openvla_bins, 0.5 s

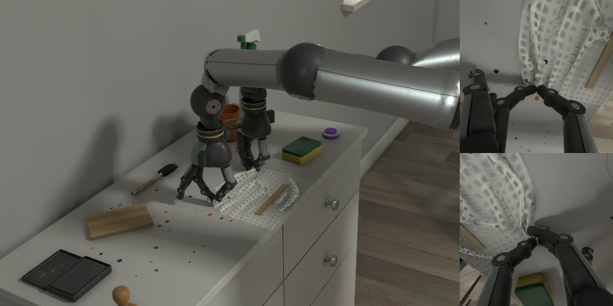R 65 27 1613, 4 89 45, -55 -36 76, 0, tips 0 -7 145, 23 -5 144, 0 10 148, -23 87 142. L -35 97 1465, 5 89 46, 91 15 -39, 0, tips 0 10 143, 23 -88 140, 0 -7 144, -23 -78 145. Camera 776, -5 -89 -45

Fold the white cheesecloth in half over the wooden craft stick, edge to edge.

128 128 128 128 128 128 0 128 128 128 128 128 128 128 128 128 128 128 128 128 123 125 128 128 128 0 128 128 128 128 128 128 128 128 128 128 128 128
